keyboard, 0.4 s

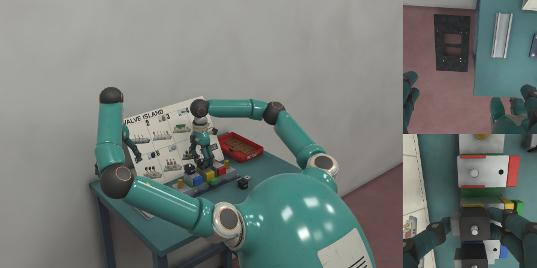R -26 906 1603, 0 100 0, 64 0 -77, 40, tips 0 -29 146, 12 28 147, -12 28 147. L -290 745 1317, 0 100 0, 79 0 61, 126, tips 0 75 145, 12 -74 147, -12 -74 147. Base. Camera 1007, -1 44 90, 100 3 0

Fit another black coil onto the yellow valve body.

R> f2 z5 thumb 0 -20 5 index 0 16 3 middle 0 17 4
